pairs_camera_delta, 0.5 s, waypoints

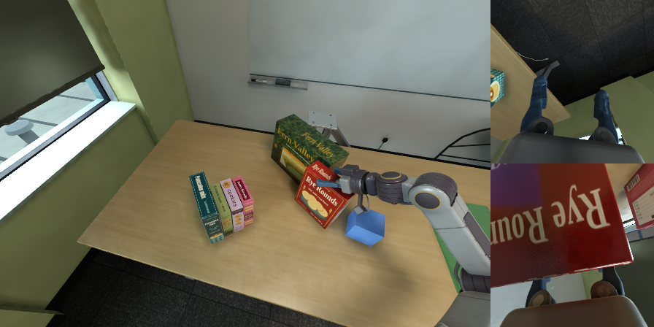R 272 43 613, -47 -8 88, -81 44 -39, 72. L -280 337 254, 0 66 75, -85 39 -35, 72. Base. Head -32 49. Camera 1437, 0 -66 -75

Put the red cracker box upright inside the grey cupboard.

R: position x=+0 y=+0 z=+0 rotation rx=+0.2 ry=+0.0 rz=+0.1 grip=-40 | L: position x=+1 y=+0 z=+0 | base forward=+0 left=+0 turn_left=+0.0
